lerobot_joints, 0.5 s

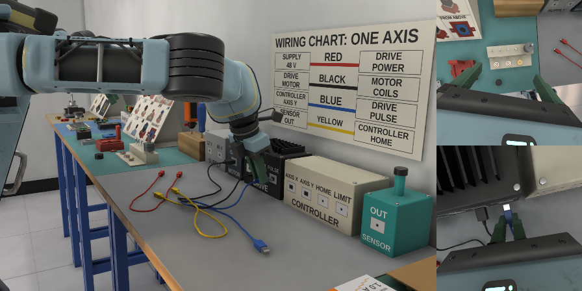R joints 111 35 -104 87 73 -64 58, 615 -201 60, 35 1 -94, 0 -100 0, 15. L joints 118 91 -84 131 -92 77 -157, 403 384 213, 40 -13 -91, -31 -95 0, 110. Torso joints 453. Base. Camera 78 -989 350, 46 86 -22, 88 -47 0
{"right_j1.pos": 110.7, "right_j2.pos": 35.0, "right_j3.pos": -104.4, "right_j4.pos": 87.3, "right_j5.pos": 73.0, "right_j6.pos": -63.6, "right_j7.pos": 58.2, "right_grip.pos": 14, "left_j1.pos": 117.5, "left_j2.pos": 91.1, "left_j3.pos": -83.9, "left_j4.pos": 131.1, "left_j5.pos": -91.6, "left_j6.pos": 76.7, "left_j7.pos": -156.8, "left_grip.pos": 100, "t1.pos": 453.1, "forward.pos": 0.0, "left.pos": 0.0, "turn_left.pos": 0.0}

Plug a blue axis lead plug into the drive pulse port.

{"right_j1.pos": 110.3, "right_j2.pos": 33.8, "right_j3.pos": -104.0, "right_j4.pos": 84.5, "right_j5.pos": 73.7, "right_j6.pos": -63.4, "right_j7.pos": 56.5, "right_grip.pos": 0, "left_j1.pos": 117.5, "left_j2.pos": 91.0, "left_j3.pos": -83.9, "left_j4.pos": 131.0, "left_j5.pos": -91.6, "left_j6.pos": 76.7, "left_j7.pos": -156.8, "left_grip.pos": 100, "t1.pos": 453.1, "forward.pos": 0.0, "left.pos": 0.0, "turn_left.pos": 0.0}
